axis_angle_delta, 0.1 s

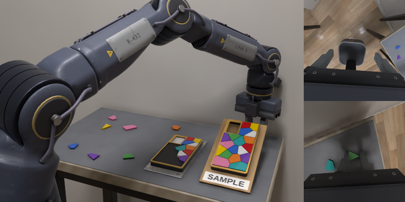R 239 -781 15, 0 0 -100, -88 -47 0, 27. L 446 -7 251, 0 0 -100, 0 -100 0, 110. Base. Camera -485 -191 437, 88 -35 -33, -37 -93 0

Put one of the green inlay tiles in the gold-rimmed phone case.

right position: 0.5 0.3 0.9; rotation: 0.09 0.07 0.99 0.8; gripper: 2.2
left position: 0.0 0.0 0.0; rotation: -0.72 -0.69 0.04 0.1
base: 0.0 0.0 0.0
